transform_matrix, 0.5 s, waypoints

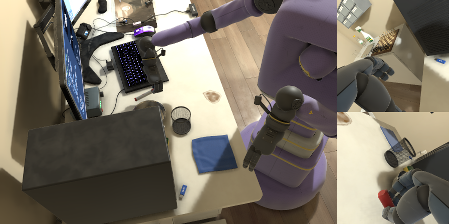R 352 -596 57, 20 -9 -98, 55 83 3, 12, tips 17 26 106, 26 54 106, 7 54 106. L 523 -59 266, 0 0 -100, -100 0 0, 83, tips 17 11 104, 26 -92 107, 7 -92 107. Camera 982 3 1095, -44 -37 -82, -57 82 -7
right matrix: -0.810 0.553 0.197 0.352 0.546 0.833 -0.091 -0.596 -0.214 0.034 -0.976 0.057; gripper: 0.012; thumb: 0.017 0.026 0.106; index: 0.026 0.054 0.106; middle: 0.007 0.054 0.106
left matrix: 0.000 -1.000 -0.002 0.523 -1.000 0.000 0.002 -0.059 -0.002 0.002 -1.000 0.266; gripper: 0.083; thumb: 0.017 0.011 0.104; index: 0.026 -0.092 0.107; middle: 0.007 -0.092 0.107

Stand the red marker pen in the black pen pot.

right matrix: -0.589 0.808 0.014 0.375 0.782 0.565 0.264 -0.537 0.205 0.166 -0.964 0.139; gripper: 0.000; thumb: 0.019 0.051 0.096; index: 0.026 0.038 0.099; middle: 0.007 0.045 0.103
left matrix: 0.000 -1.000 -0.001 0.523 -1.000 0.000 0.001 -0.059 -0.001 0.001 -1.000 0.266
